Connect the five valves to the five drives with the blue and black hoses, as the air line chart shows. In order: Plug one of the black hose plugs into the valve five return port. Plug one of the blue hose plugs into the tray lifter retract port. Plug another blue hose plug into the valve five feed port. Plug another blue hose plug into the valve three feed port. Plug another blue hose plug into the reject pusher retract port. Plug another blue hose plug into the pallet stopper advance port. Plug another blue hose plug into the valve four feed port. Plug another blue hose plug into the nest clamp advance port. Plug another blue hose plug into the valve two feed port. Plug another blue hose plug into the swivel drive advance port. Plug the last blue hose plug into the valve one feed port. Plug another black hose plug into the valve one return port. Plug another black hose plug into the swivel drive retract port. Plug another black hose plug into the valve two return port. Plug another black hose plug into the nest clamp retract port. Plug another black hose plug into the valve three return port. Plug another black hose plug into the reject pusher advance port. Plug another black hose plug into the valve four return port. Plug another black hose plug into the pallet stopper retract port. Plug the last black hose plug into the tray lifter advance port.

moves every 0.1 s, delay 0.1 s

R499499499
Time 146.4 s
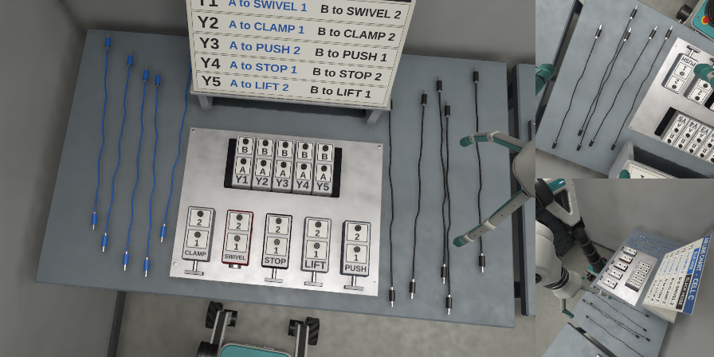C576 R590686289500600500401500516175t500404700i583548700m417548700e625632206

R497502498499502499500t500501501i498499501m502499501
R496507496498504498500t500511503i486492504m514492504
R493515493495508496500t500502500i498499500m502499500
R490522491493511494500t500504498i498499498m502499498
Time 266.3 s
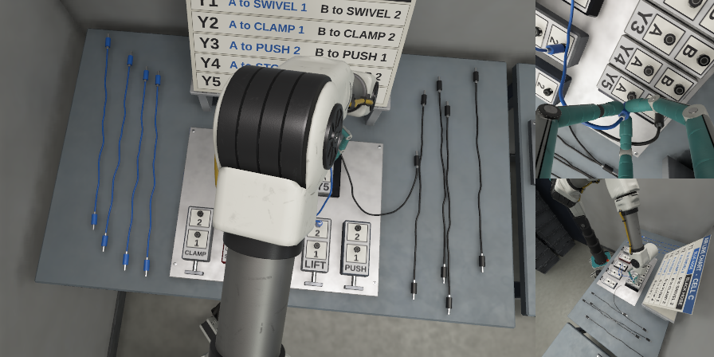C576 R530745320518597483511515598005t500492697i508502697m492507698e500597283

R499499498502500502500t500514495i480491491m520486490
R499500497503500503500t500511496i484493493m517489492
R499500498503500503500t500509497i486494495m514490494
Rt500508498i488495496m512491495
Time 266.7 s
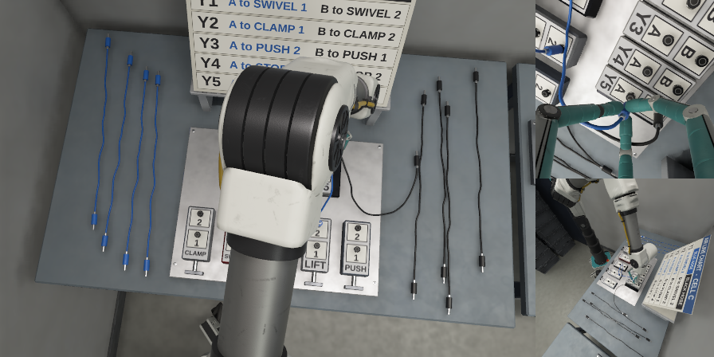C576 R530745320516597485511513599006t500492697i508503697m491507698e502596283

Rt500507498i489496496m511492495
Rt500506498i490497497m510493496
Ri491497497
Rt500506498m509493496
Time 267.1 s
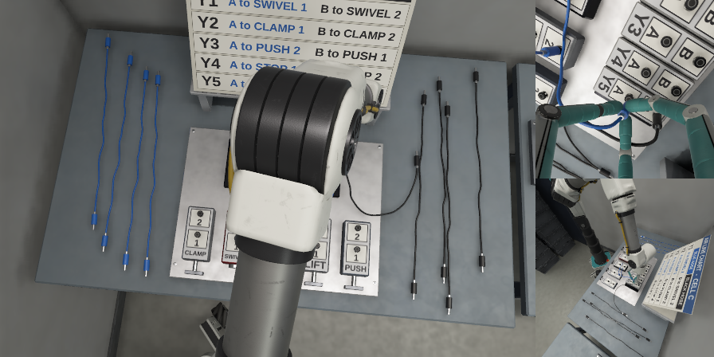C576 R530745320515598486510512599006t500491698i509503698m491506698e504596282

hold
Rt500505499i492497498m508494497
R500498498
R501498497
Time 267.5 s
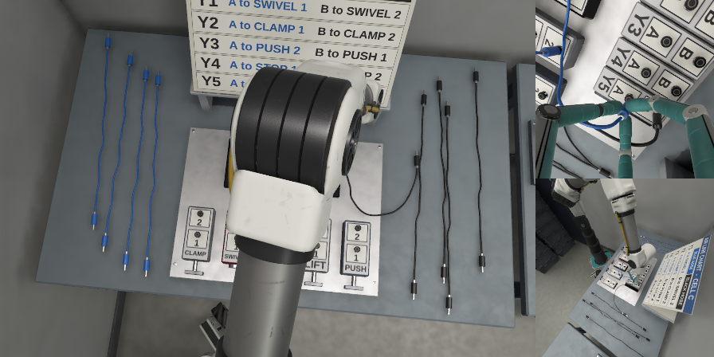C576 R530745320515598486510512599007t500490698i509503698m491506698e504596282

Rt500506498m509494497
R501498498
hold
hold
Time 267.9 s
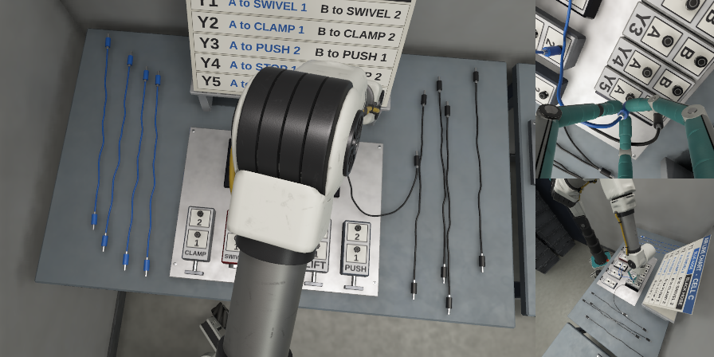C576 R530745320515598486510512599007t500490699i509503699m491506699e505596282

R502499493t500509497i488495495m513492495
R503500488t500510497i487495495m514491495
R504503487
R503505489m514491494
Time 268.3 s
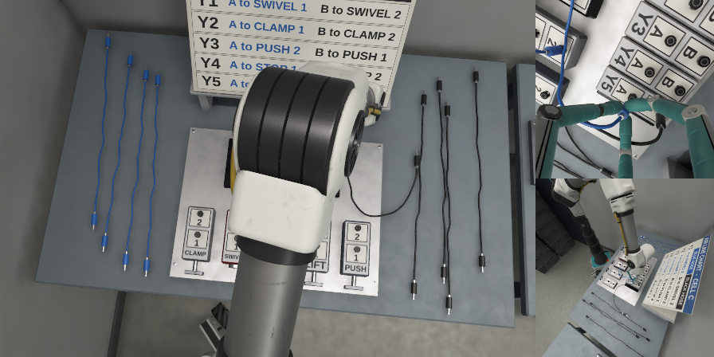C576 R531745318515598487510512599006t500491698i509503698m491507699e505595282

R502507494
R501507497
R499505500
R499501502
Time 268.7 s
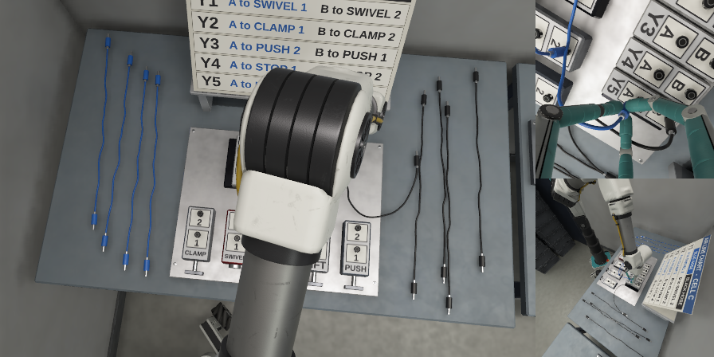C576 R532748316515598486510512599006t500491699i509503698m491507699e506596282

R498499504
R498498504
R498499504
R499498504
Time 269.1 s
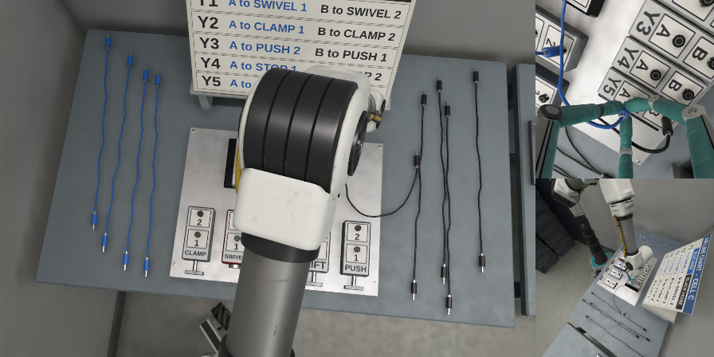C576 R531749317515598486511512599006t500491699i509503698m491507699e506597283

hold
Rt500511496i485494494m515490493
R500497498t500512495i483493493m517488492
R500496497t500514495i481492492m519487491
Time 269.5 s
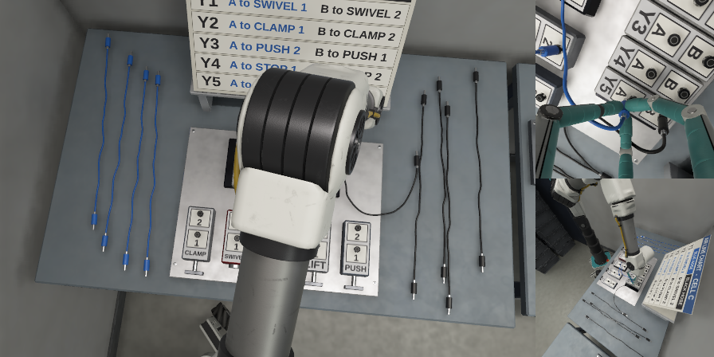C576 R531749319515598486511512599006t500491698i508502698m491507699e506598283

R499492497t500514495m520487491
R499490498i481491492
R498491499502498500500
R499494498503496500500
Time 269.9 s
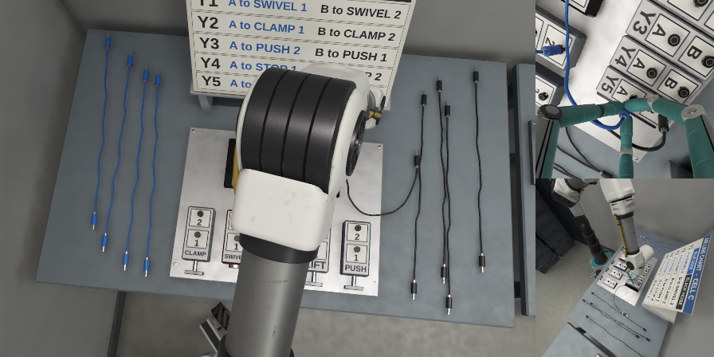C576 R531747318515598487510512599005t500492698i508502698m492507699e505596282

R499496498505492499500
R499497498507490499500
R498497498507490499500
R498497498507491499500
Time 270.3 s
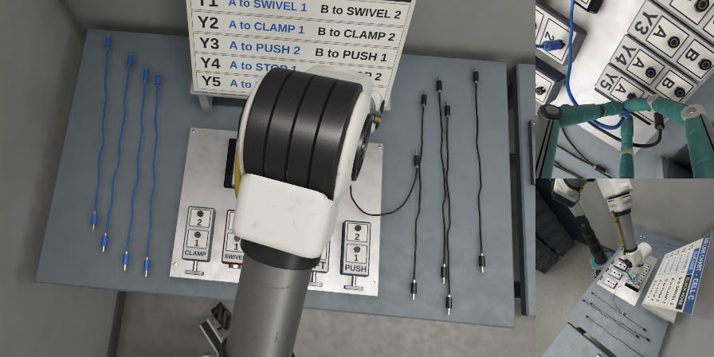C576 R531746319516598493503507600005t500492698i509501698m492508699e506593280

R499498499506492499500
R499499499504494499500
hold
R499498498501498500500
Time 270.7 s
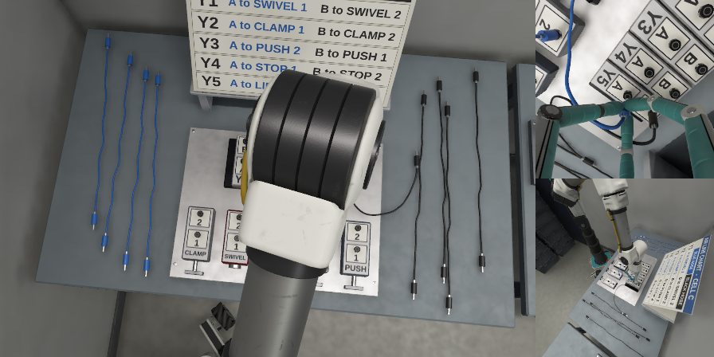C576 R530745320517598501493500600005t500492698i509501698m493508699e508591279

hold
R500498498
hold
hold
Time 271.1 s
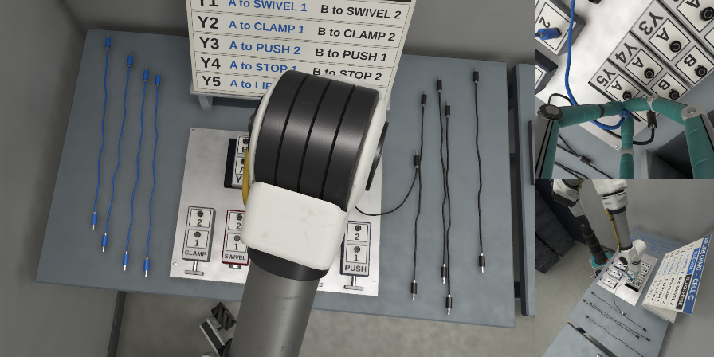C576 R530745319517598502492499600005t500492698i509501698m493508699e508591278

hold
R499500499t500511496i484494494m515488493
R499501499499500500500t500509497i487496495m512489494
R498502499t500507498i489497496m510491495
R498501498498500500500t500506498i490498497m509492496
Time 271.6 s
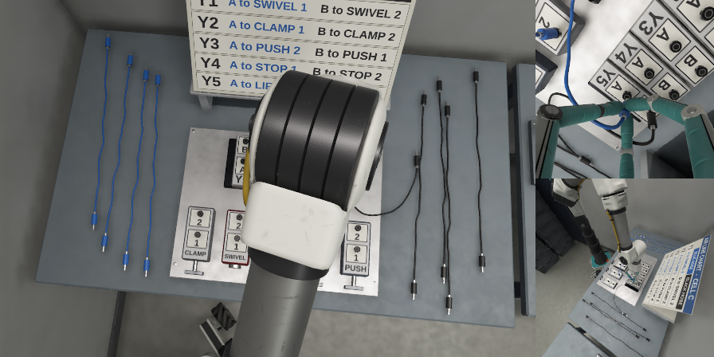C576 R530746320517598502492499600006t500492698i509502698m492508699e508591279

R499500498t500506498i491498497m508492496
Rt500505499i492499498m507493497
R500499498
hold
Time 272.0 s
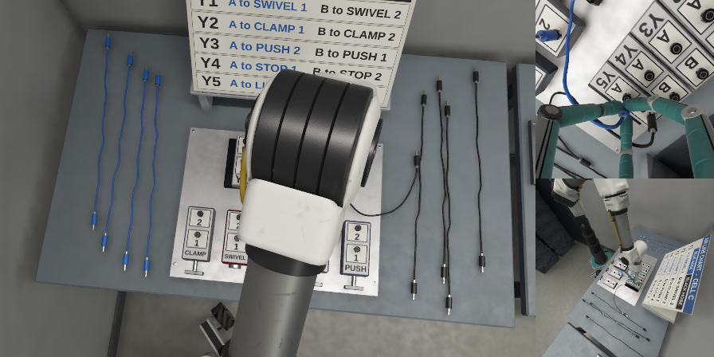C576 R530746319517598500492501600006t500491699i509502699m492507699e508592279

Rt500504498i494499498m506494497
Rt500503499i495500499m505495498
R500499499498500499500
R500500500495500498500
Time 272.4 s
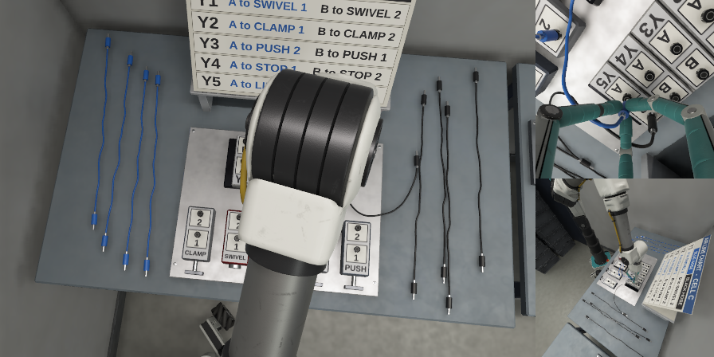C576 R530747319517598500492501600007t500491699i509502699m491507699e508592279

R500501501494500498500
hold
R500501499
R501501498
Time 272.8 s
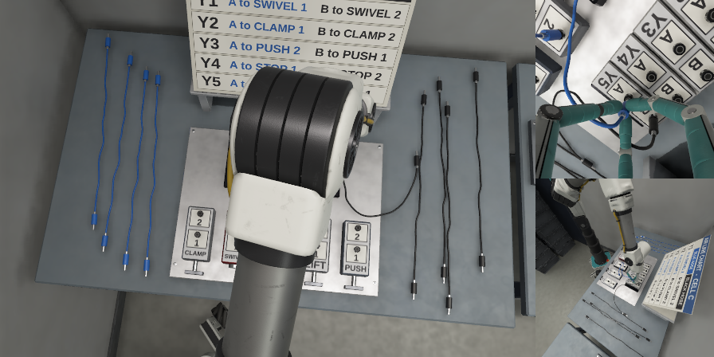C576 R530747319519598495492507599007t500490699i509503699m491507700e504594281

hold
R500501499
hold
hold
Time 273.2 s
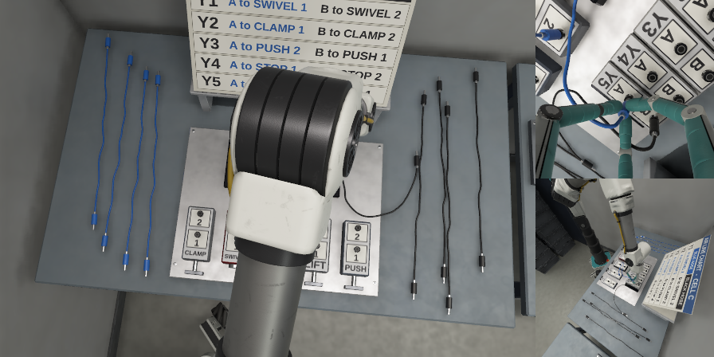C576 R530748319519598494492507599007t500490699i509503699m491507700e504595282

R499500499
hold
R499500499
R500500499
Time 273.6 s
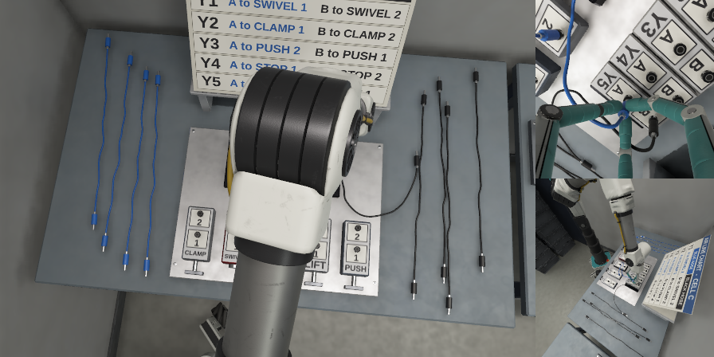C576 R530748320519598494492507599007t500490699i509503699m490507700e504595282

R500501498
Rt500505498i494499498m507495497
R500501498i493499498
hold
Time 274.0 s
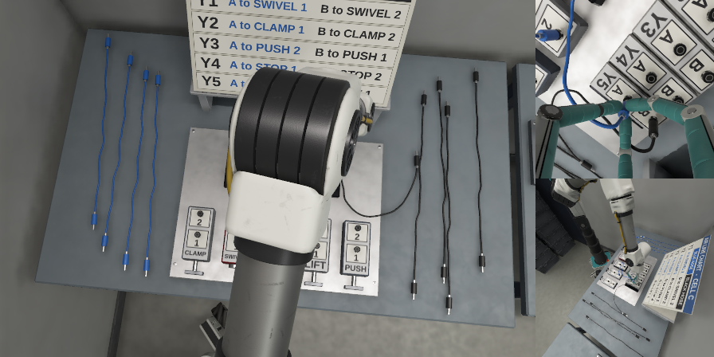C576 R530748320519598495492507599007t500491699i509503699m490507700e504596282

hold
hold
Rt500509497i489495496m513492495
R500501499t500514495i482491492m520488491
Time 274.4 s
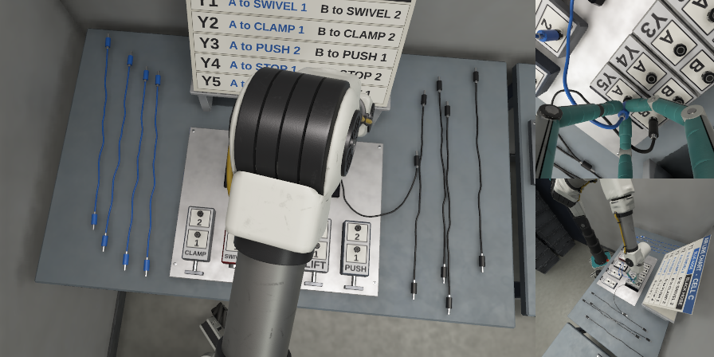C576 R530749320519598495492507599007t500491699i508503699m490507699e504596282

Rt500516494i480491491m521487490
R500502498
hold
hold
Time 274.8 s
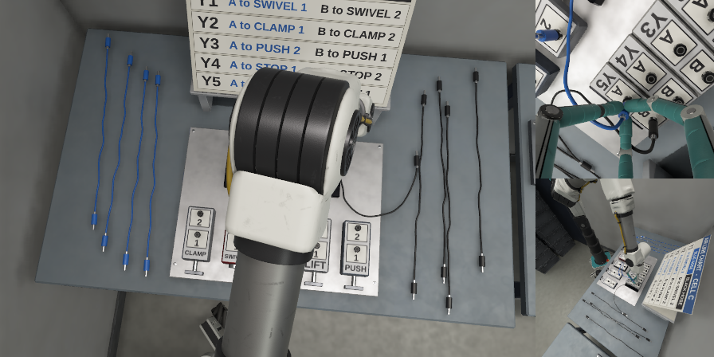C576 R530749320519598495492507599005t500492698i507502698m491507699e504596282

hold
hold
hold
R500501499t500523490i471486485m531480484
R500502499t500529486i463481479m538476477
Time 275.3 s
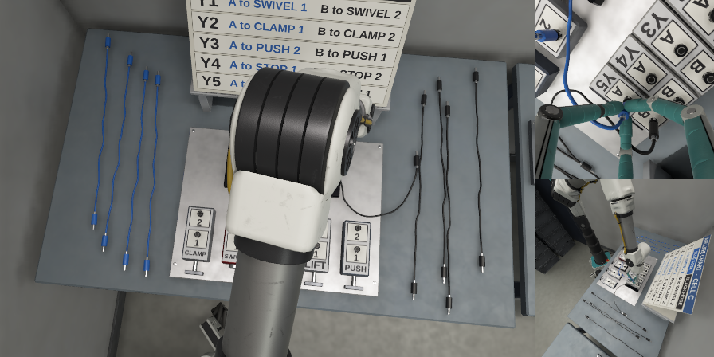C576 R530749319519598495492507599005t500492698i507502698m491507699e504596282

R500504499t500530486i463481478m539476477
R500505499
R501507498
R501508498
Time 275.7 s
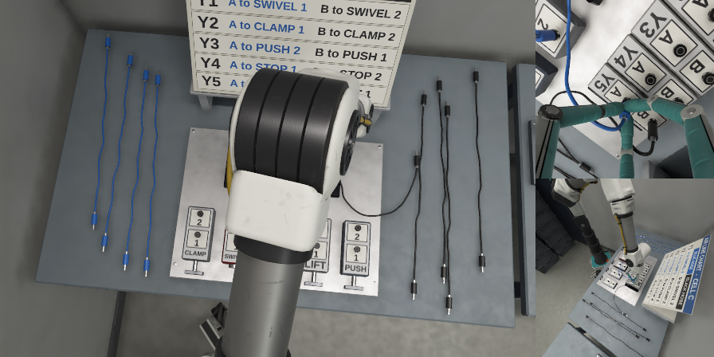C576 R530750320519598495492507599004t500493697i507501698m492508699e504597283

R501510498
R501511498
hold
hold
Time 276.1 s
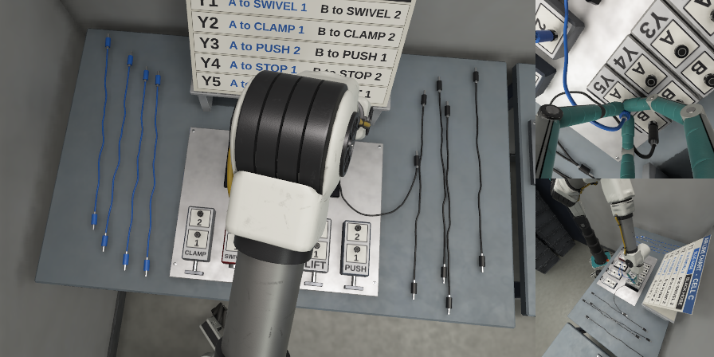C576 R530752320519598495492507599004t500493697i508499697m494509698e505598283

hold
R497505499
hold
hold
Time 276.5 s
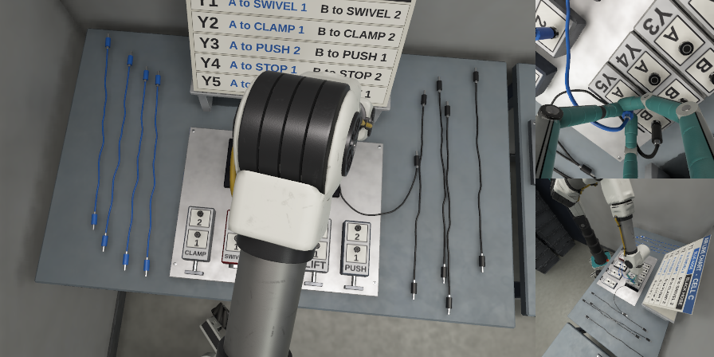C576 R531752319520598495492507599004t500495696i506493695m498511697e505599284

R496501499t500524489i470489484m530476482
R496499499t500511496i484497494m516485492
R496497499t500492502i506509502m494498501
R497497499t500485503i513513504m486502503
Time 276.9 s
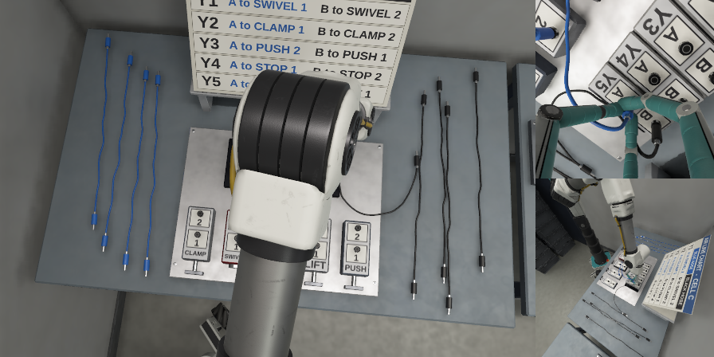C576 R531752319520598495492507599005t500494697i507493696m497511697e505599284

R498497499m485502502
Ri506511502m487500501
R500497498i501506500m495499500
Rm500499500
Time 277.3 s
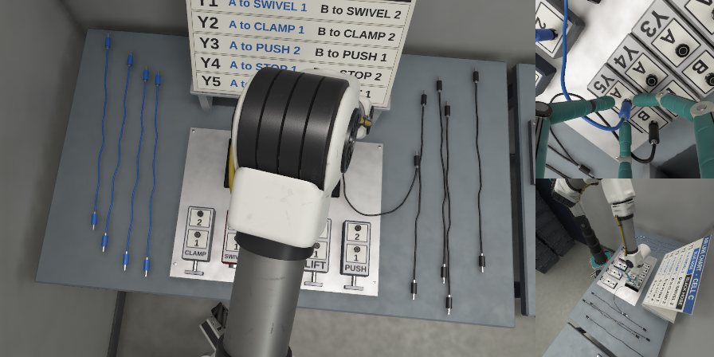C576 R530751320519598495492507599029t500480699i518509700m480511699e504598283

Rm503499500
hold
Rm501500500
hold
R500494499
R499488499
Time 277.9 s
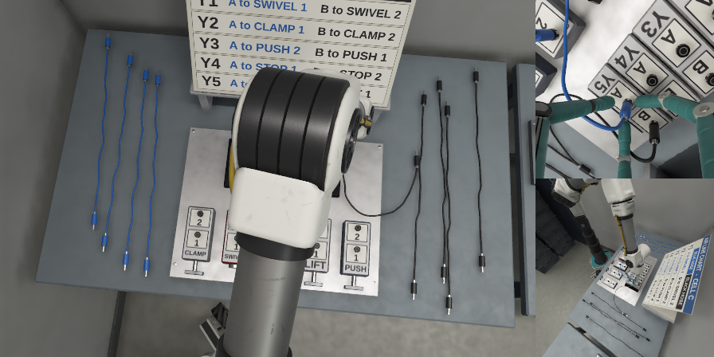C576 R530751319519598494492507599028t500480699i518510699m482510699e505598283

R499478498
R499468498
R500461497
R500457496
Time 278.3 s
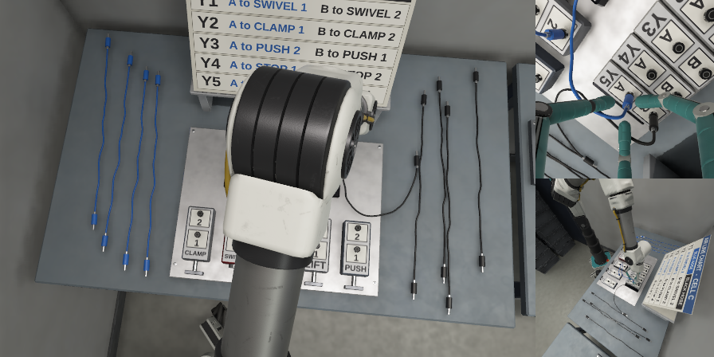C576 R530744320519598495492507599028t500480699i518510699m482510699e504593281

R500458494
R499461492
R498467493e501481485
R498474493e507487488
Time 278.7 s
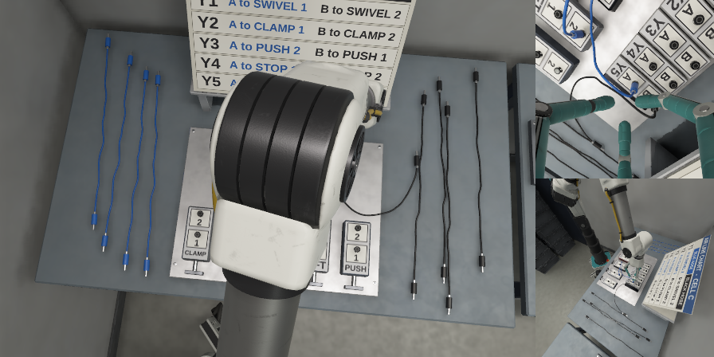C576 R530730318519598495492507599028t500480699i518510699m482510699e502583274

R499482496
hold
hold
R500498499
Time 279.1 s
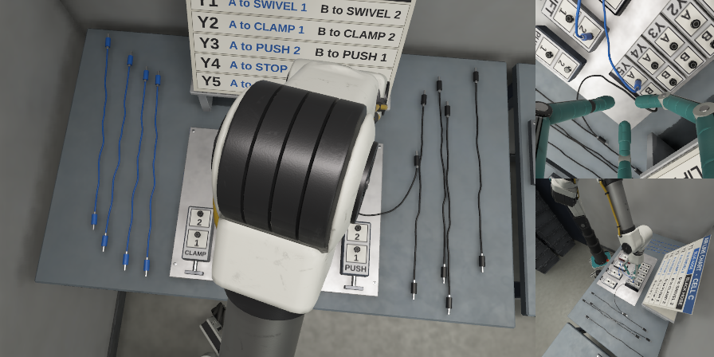C576 R530725317519598495492507599028t500480699i518510699m482510699e503578270

hold
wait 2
R500498498
R501498496499500501500
R501498494499500503500e518504499
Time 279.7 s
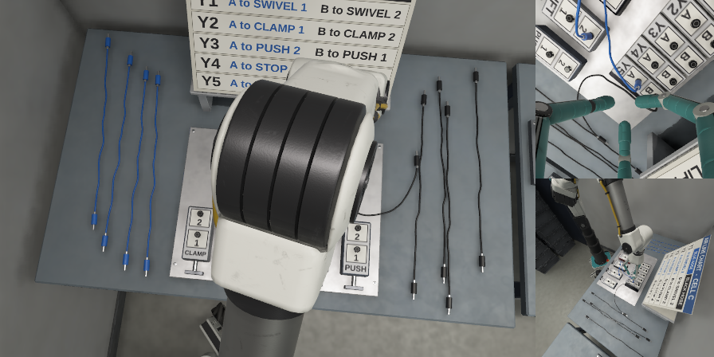C576 R530725317519598494492507599028t500480699i518510699m482510699e503578270

R502498493498500504500
R502498491498499506500e530504495
R502498490497498507500
R501498487497498509500e540507492
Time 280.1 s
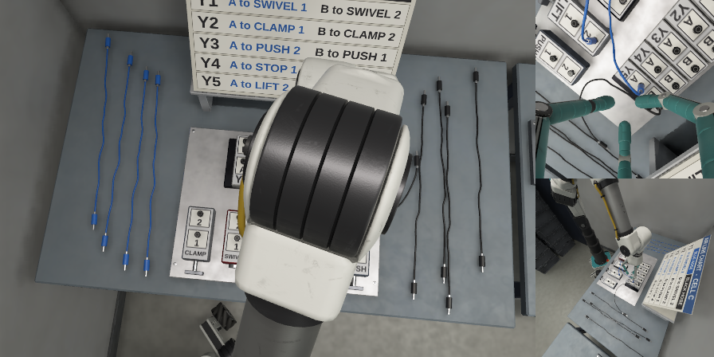C576 R530725315514599492491509599028t500480699i518510699m482510699e508578268

R501499485496498510500e544509490
R499501483496497511500e548512489
R497503481495496512500e549517488
R494505480494495514500e551521487
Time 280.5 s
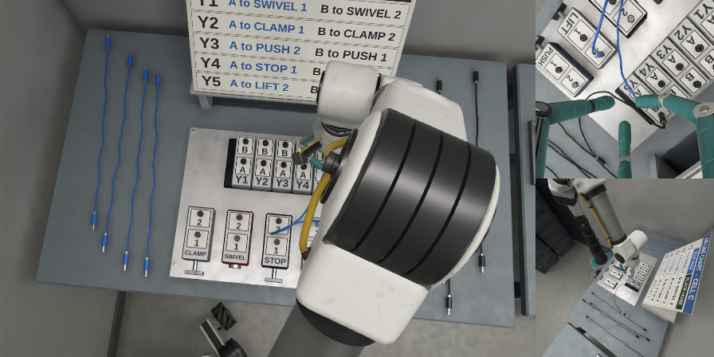C576 R529725310503599488486512598028t500480699i518510699m482510699e522579264

R491508478494493515500e553526487
R486509477494491516500e553531487
R482511476494490517500e552537488
R477512476494489518500e550544489
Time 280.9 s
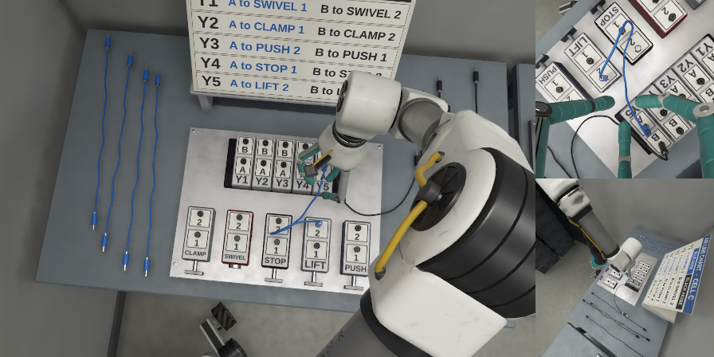C576 R525728302487597481476516596028t500480699i518510699m482510699e539585259

R472514476494487519500e547549491
R466514477494485520500e542555494
R461514478495482520500e536559497
R456513479495481520500e530562501
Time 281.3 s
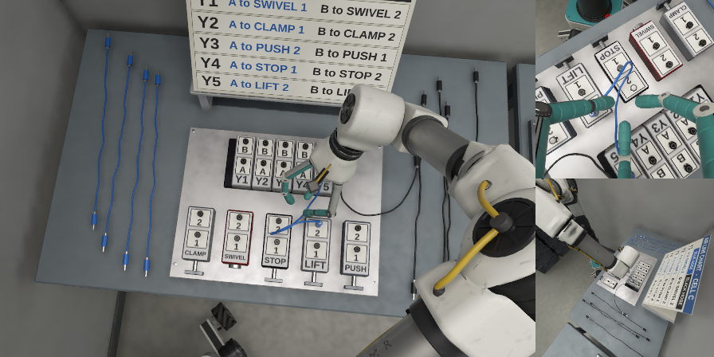C576 R514732294469590470458515589028t500480699i518510699m482510699e555599255

R452511480496479519500e523564505
R449509482497478519500e515564509
R446506484498476518500e506564513
R444503486499475517500
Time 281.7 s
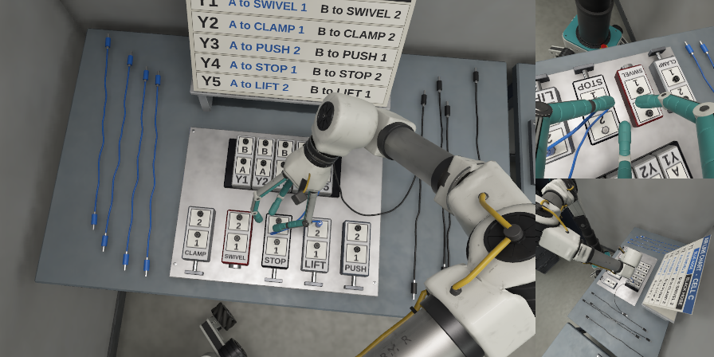C576 R498736287458580457435506575028t500480699i518510699m482510699e563619255

R443500488501473516500e491558520
R444496490502473515500
R445493493503472514500e479550525
R447489495503473513500e473542528
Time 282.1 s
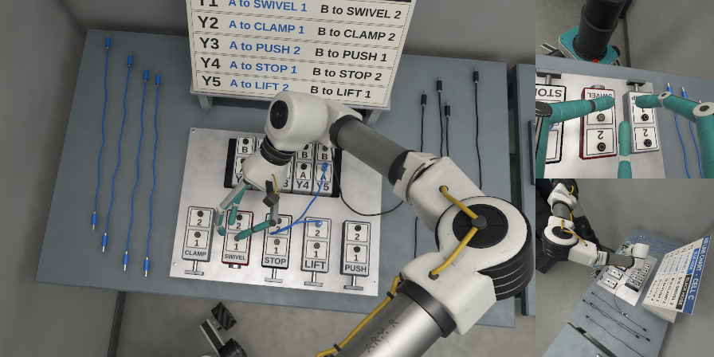C576 R479736282459573445415491551028t500480699i518511699m482510699e562638261

R448487497505473511500
R451486498506473509500e465528529
R454483499507474508500
R458480501507475507500e462513528
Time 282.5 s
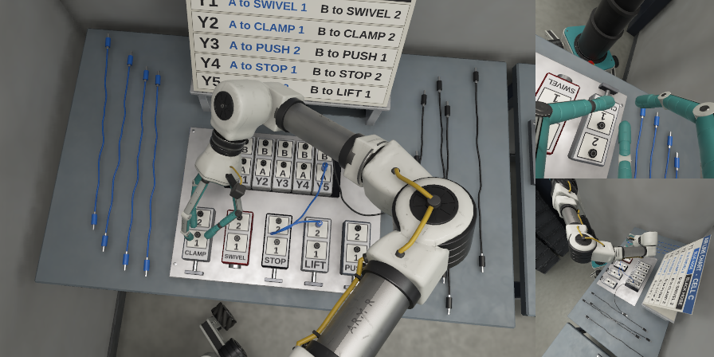C576 R462732281469571437405477521028t500480699i518511699m482510699e552652270

R461479502508477505500
R465479503508479504500
R469479504508480503500e465501521
R473479504507482502500
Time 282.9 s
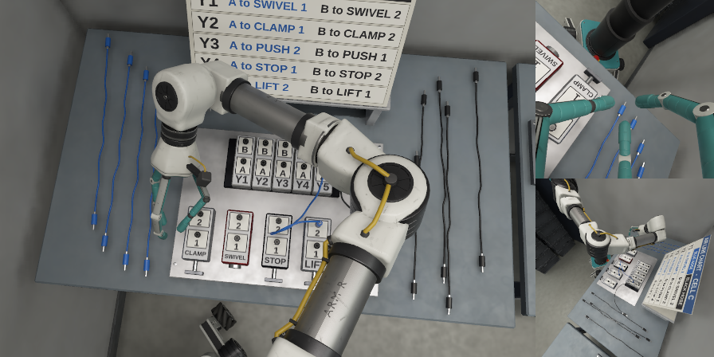C576 R450725282482575437405471493028t500480699i518511699m482510699e539656279

R476480504507484501500
R479482503507487501500e474494513
R483484503506489501500
R487486502505491500500
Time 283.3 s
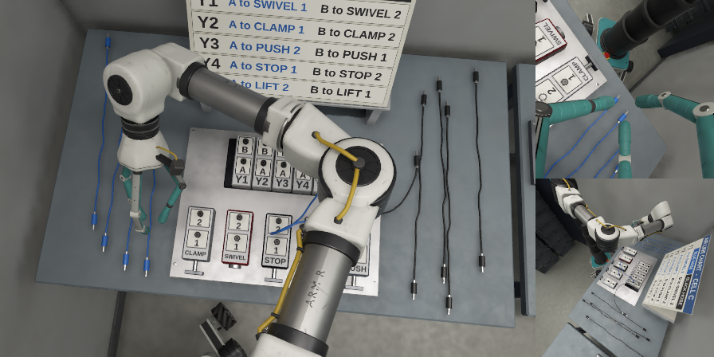C576 R442719284492580440408470473028t500480699i518511699m482510699e528655285

R490489501504493500500
R493491500503495500500
hold
R498497499
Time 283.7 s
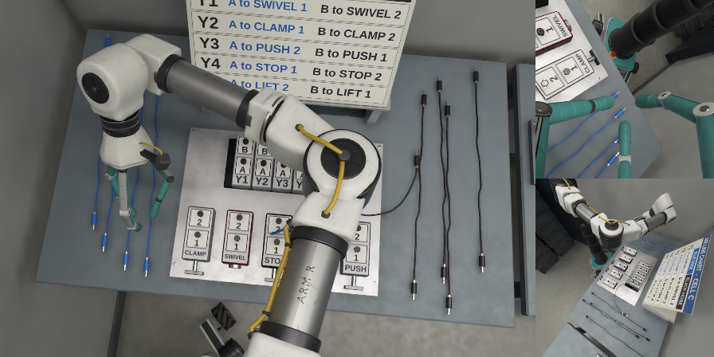C576 R439716286496582443411472464028t500480699i518511699m482510699e523653288

hold
hold
hold
R498507496498500500500
R496516492496500500500
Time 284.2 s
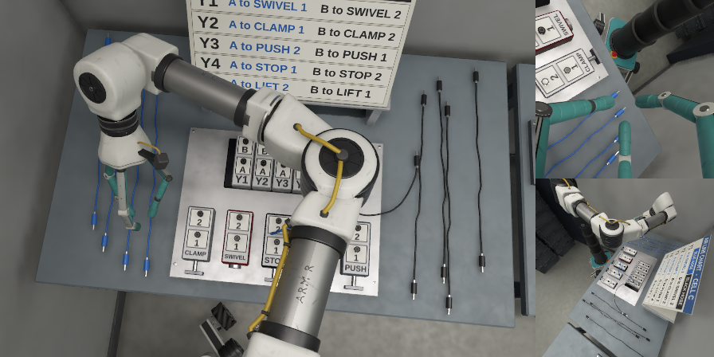C576 R439716286497583444411472464028t500480699i518511699m482510699e522653288

R492530488493500500500i499499500
R489539485491500501500
R488545484490500501500
R488548484489500501500
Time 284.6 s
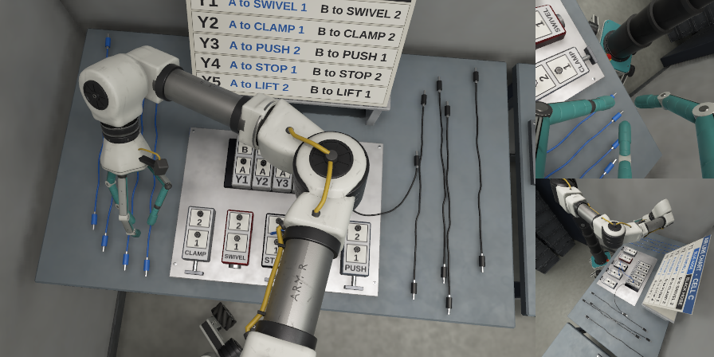C576 R437724282497578438411469466028t500480699i517510699m482510699e519658288

R488549484490500501500t500505499i495497499m506497499
R488550483490500501500t500501500i500501500m501500500
R490550483492500501500i501501500
R492550484494501500500
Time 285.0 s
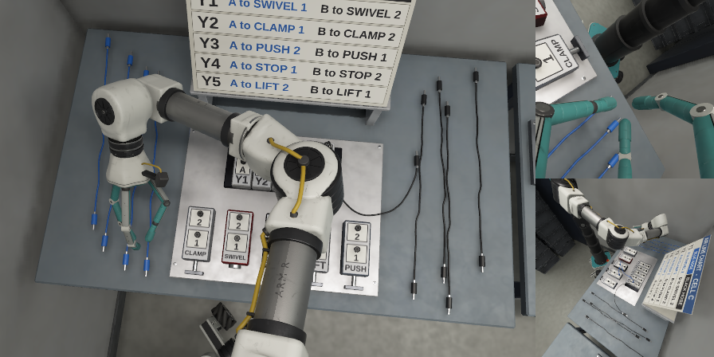C576 R433741277496569428412464470021t500482699i515508699m486509699e512667288

R495545485
R497540486
R497530488
R498522490
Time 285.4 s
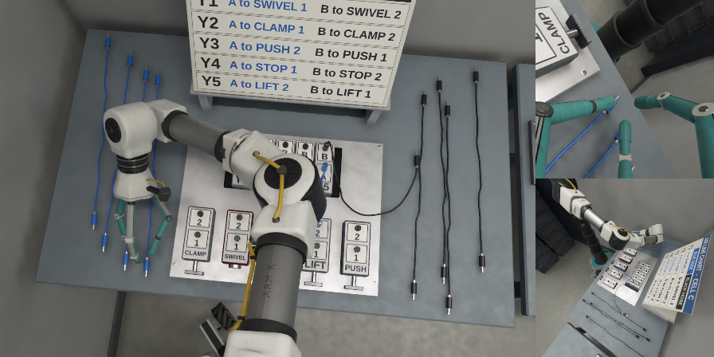C576 R430757272496565424411462473026t500481699i517510699m484510699e507676286

R498512494
hold
hold
hold
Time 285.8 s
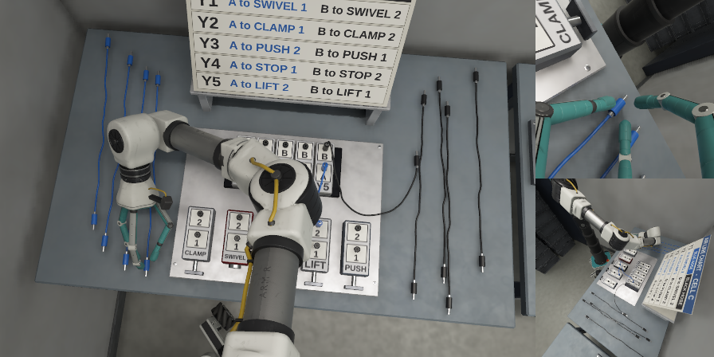C576 R430763270496565424411462473026t500481699i517510699m484510699e505679285

hold
R500503494m500499500
R501507490500501500500t500501500i499499500
R501509489t500504499i496497499m505497499
R501509492t500502500i499499500m501499500
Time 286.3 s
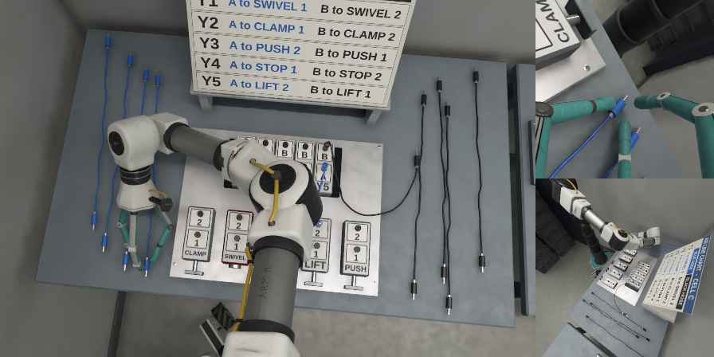C576 R430764268495566425411462473025t500481699i517510699m483509699e506679285

R500507495t500502499i498499499m503499499
R500506497t500504499i495498499m505498499
R500504499t500499501i501501501m499501501
R500503500t500502500i497498500m503498500
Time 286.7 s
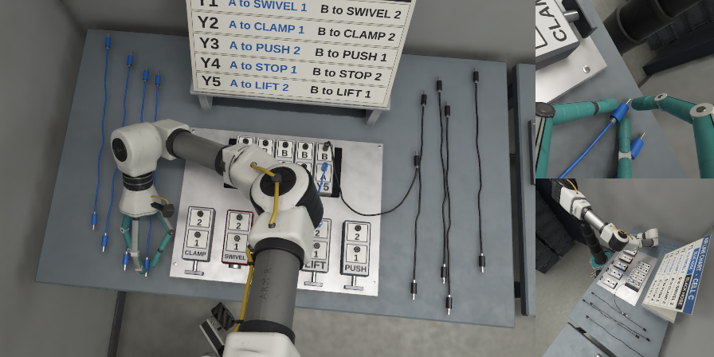C576 R430767267495565424411462474016t500485698i513508698m488507698e506681284

Rt500501500i497498499m505496498
Rt500503499i494497498
Ri496498499
Rt500502500
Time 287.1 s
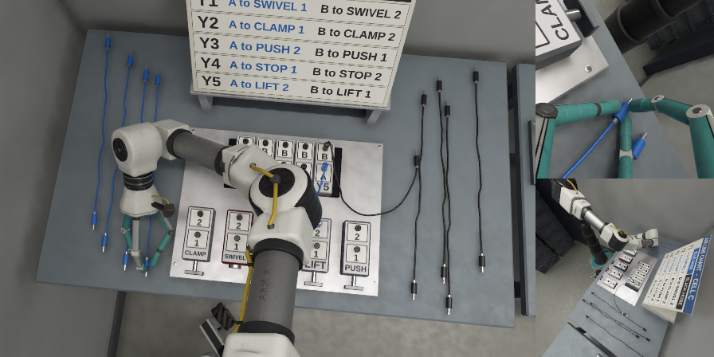C576 R430767267495565424411462474011t500488698i509505697m490508698e505681284

R500501499m504495499
hold
hold
hold
